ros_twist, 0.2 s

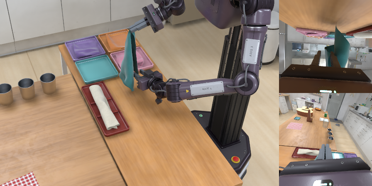R 442 -73 348, 90 -14 -41, -2 -96 29, 2. L 416 -58 108, 13 -96 -24, 99 14 0, 30. Base. Camera 1067 1300 1339, -33 -67 -67, -91 42 3

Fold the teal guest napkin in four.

right_twist: {linear: {x: 0.000, y: 0.000, z: 0.000}, angular: {x: 0.00, y: 0.00, z: 0.00}}
right_gripper: {position: 0.000}
left_twist: {linear: {x: -0.006, y: 0.000, z: -0.011}, angular: {x: 0.00, y: 0.00, z: 0.00}}
left_gripper: {position: 0.030}
cmd_vel: {linear: {x: 0.000, y: 0.000}, angular: {z: 0.00}}
